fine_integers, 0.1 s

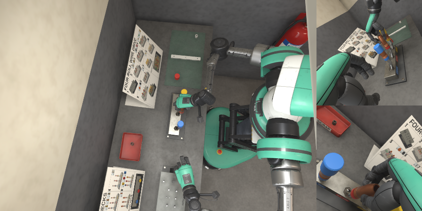R 457 9 170, -2 -3 -100, 100 0 -2, 17, tips 14 29 124, 24 60 125, 4 63 125, -10 43 56, -22 42 51. L 417 304 208, 14 -38 -91, -32 86 -41, 37, tips 15 -21 124, 24 -73 125, 6 -73 125, -10 -41 66, -21 -40 59. Base. Camera 493 336 1281, 8 -28 -96, -99 -13 -5
45749,943,16978,22167,22115,-555,1676,1427,2949,12375,2351,5984,12495,395,6266,12518,-992,4261,5604,-2182,4176,5105,41720,30433,20847,-5272,29541,-6245,3748,1472,-2053,12417,2428,-7289,12525,621,-7314,12507,-1015,-4067,6573,-2098,-3952,5913,0,0,0

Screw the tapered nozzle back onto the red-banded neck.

45751,950,16246,22179,22144,-669,198,1492,6044,11079,2146,4515,11964,492,4615,11795,-1011,4218,5637,-2144,4166,5122,41800,30403,20822,-5275,29550,-6241,3726,1483,-2089,12410,2426,-7293,12523,617,-7292,12518,-1016,-4065,6539,-2076,-3949,5909,-24,-20,-3
